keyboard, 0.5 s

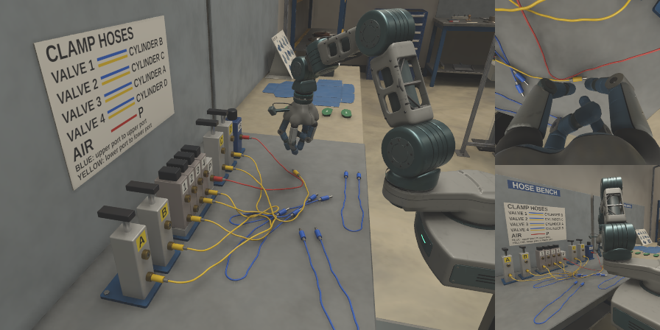R 161 501 1076, -4 100 3, 52 -1 85, 16, tips 0 -18 157, 31 0 158, 0 18 157, 23 0 99. Base. Camera 606, 0 46 89, 100 1 0

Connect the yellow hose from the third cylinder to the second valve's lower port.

> d10 f31 s13 i1 e32 j2
